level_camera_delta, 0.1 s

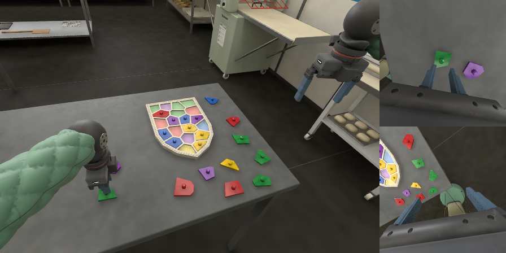R 401 307 471, 0 100 0, 100 0 3, 110. L -210 562 309, 1 100 0, -23 0 97, 32. Base. Camera 615, 5 69 72, 100 -8 0

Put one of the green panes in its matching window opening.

R501500501 L491518492499497500500 B500500500
